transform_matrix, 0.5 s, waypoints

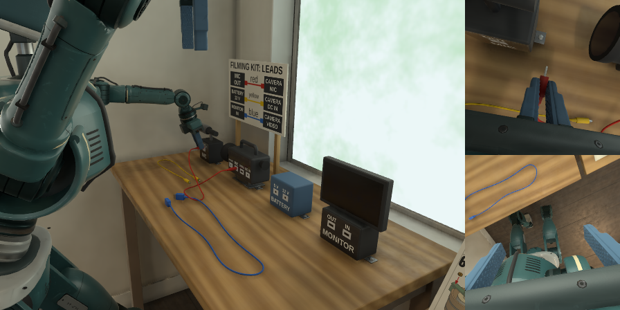R 322 -144 498, 0 0 -100, 0 -100 0, 110. L 469 584 98, 33 7 -94, 22 -98 0, 10. Base. Camera 204 -775 501, 27 91 -31, 96 -28 0
right matrix: 1.000 -0.001 0.001 0.322 -0.001 -1.000 0.001 -0.144 0.001 -0.001 -1.000 0.498; gripper: 0.110
left matrix: 0.918 0.218 0.331 0.469 0.206 -0.976 0.071 0.584 0.339 0.003 -0.941 0.098; gripper: 0.010
base: 0.000 0.000 0.000

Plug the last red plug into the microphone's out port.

left matrix: 0.918 0.217 0.331 0.464 0.205 -0.976 0.072 0.613 0.339 0.001 -0.941 0.085; gripper: 0.000
